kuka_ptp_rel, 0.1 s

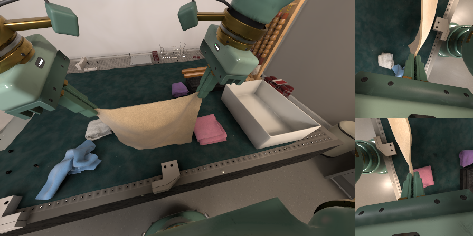R joints 153 45 -112 126 -81 82 138, 394 -133 1108, 17 23 -96, 98 1 18, 3. L joints 130 46 -85 127 145 -102 26, 386 125 1111, 18 -21 -96, -98 -4 -17, 2. Torso joints 260. Base. Camera 173 -18 1290, 63 -15 -76, -22 -97 0

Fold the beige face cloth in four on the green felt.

R: PTP_REL {A1 -0.56, A2 0.36, A3 -0.46, A4 1.20, A5 -1.31, A6 -1.16, A7 1.49}
R: GRIP(0.4)
L: PTP_REL {A1 -0.89, A2 0.25, A3 -0.22, A4 1.06, A5 -1.80, A6 0.82, A7 0.46}
L: GRIP(0.3)
